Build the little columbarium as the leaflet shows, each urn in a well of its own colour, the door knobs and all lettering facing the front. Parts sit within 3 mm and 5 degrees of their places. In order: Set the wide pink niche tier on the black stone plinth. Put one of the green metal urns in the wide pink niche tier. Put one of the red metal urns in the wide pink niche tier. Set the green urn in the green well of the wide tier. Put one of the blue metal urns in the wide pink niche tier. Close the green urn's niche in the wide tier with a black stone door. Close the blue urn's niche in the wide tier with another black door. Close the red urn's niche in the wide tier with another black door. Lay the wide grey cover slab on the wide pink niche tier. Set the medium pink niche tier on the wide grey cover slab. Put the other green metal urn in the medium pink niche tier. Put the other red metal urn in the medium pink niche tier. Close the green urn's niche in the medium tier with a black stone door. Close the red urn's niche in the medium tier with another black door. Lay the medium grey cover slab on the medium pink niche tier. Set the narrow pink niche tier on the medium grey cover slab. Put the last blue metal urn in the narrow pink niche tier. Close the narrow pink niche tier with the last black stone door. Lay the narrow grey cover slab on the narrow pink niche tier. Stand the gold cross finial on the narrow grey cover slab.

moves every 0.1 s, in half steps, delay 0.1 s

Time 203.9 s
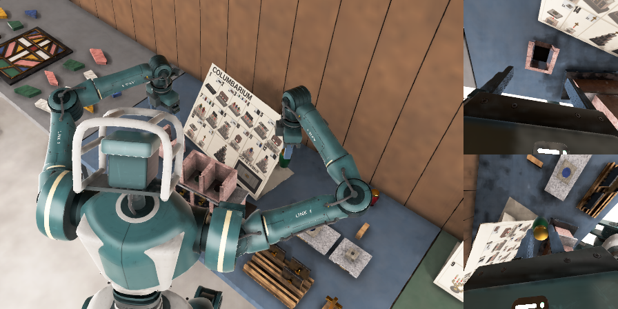C549 R550760479500600501503501400028e583725415 L453781534500600501575500434104e388735497

R432494498500468502500
R428496500500470502500
R428496500500470500500e478472531
R428496502500468500500
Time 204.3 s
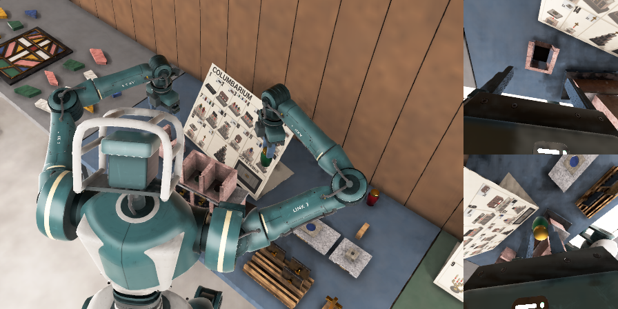C549 R535758479500600501526501404028e580721421 L454781534500600501575500434104e388735497

R428496500500468502500
R428496498500468502500
R430496498500468500500e470472536
R430496500500468500500
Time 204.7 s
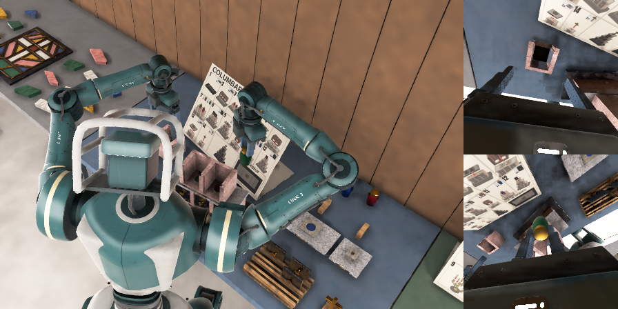C549 R519758479500600501549501413028e574716428 L453781534500600501575500434104e388735497

R428494500500470500500
R428496498500470502500
R430494500500468502500e458480536
R432492500500470500500
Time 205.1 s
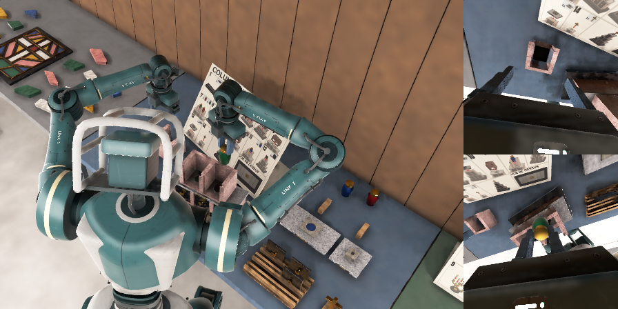C549 R504757479500600500568500427028e566710437 L453781534500600501575500434104e388735497

R432492500500470500500
R438494499500472500500
R456496500500480500500
R472500500500488502500
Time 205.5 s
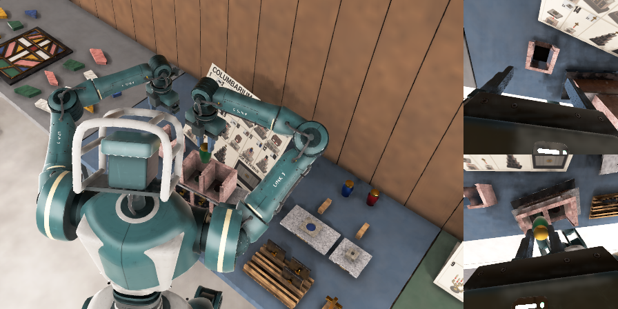C549 R489756479500600500583500444028e556707445 L453781534500600501575500434104e388735497

R488508499500494502500
R498516500
R500528502e502504502
R500540502
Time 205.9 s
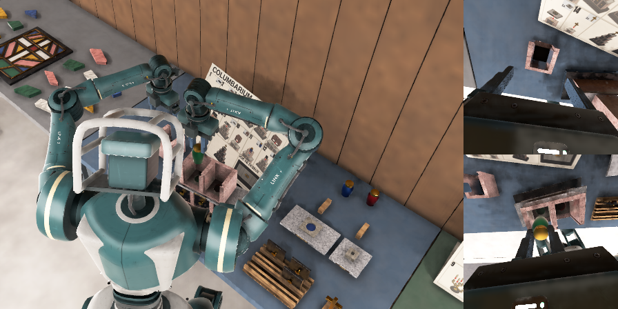C549 R485757479499600500586501449028e554707448 L453781534500600501575500434104e388735497

R500544500
R500546498
R500544500
R500542502
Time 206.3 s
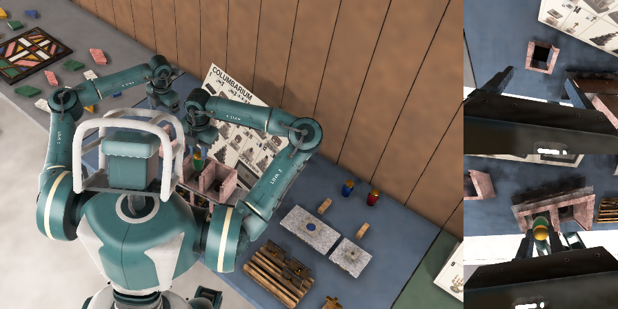C549 R485767479499600500586501449028e555710450 L453781534500600501575500434104e388735497

R500544500e499510510
R500542500
R500532500
R500520500
